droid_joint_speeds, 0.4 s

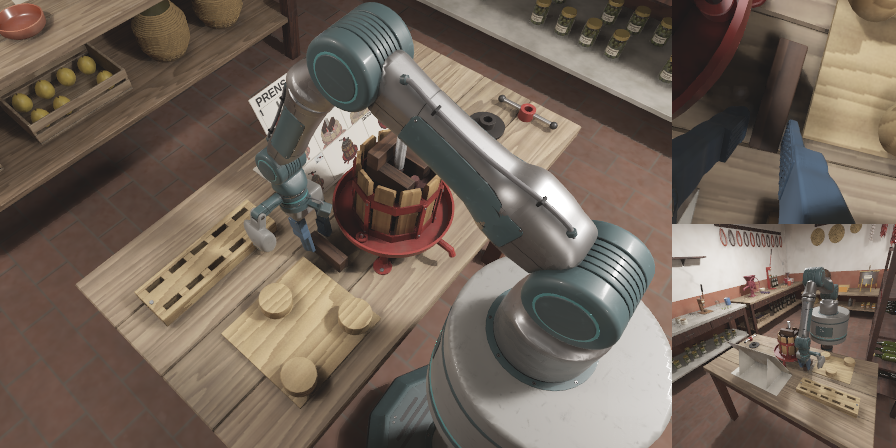R joints 2 61 96 2 38 2, 526 -9 33, -26 2 -97, 9 100 0, 37. Torso joints 255. Base. Camera 98 430 1029, 35 -43 -83, -79 -62 -1

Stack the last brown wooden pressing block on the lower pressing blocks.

[0.00, 0.02, 0.00, 0.00, -0.03, 0.00, 0.59, 0.000, 0.000, 0.000, 0.000]
